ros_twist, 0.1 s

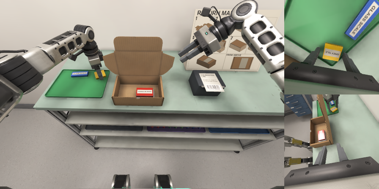R 533 -169 172, 2 71 -71, 100 -3 0, 32. L 601 235 24, 0 0 -100, 91 41 0, 73. Base. Head 0 52. Camera 115 0 444, 62 0 -78, 0 -100 0

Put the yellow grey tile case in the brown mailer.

right_twist: {linear: {x: 0.000, y: 0.000, z: 0.000}, angular: {x: 0.00, y: 0.00, z: 0.00}}
right_gripper: {position: 0.032}
left_twist: {linear: {x: 0.000, y: 0.000, z: 0.000}, angular: {x: 0.00, y: 0.00, z: 0.00}}
left_gripper: {position: 0.033}
cmd_vel: {linear: {x: 0.000, y: 0.000}, angular: {z: 0.00}}
head: {pan: 0.00, tilt: 0.00}
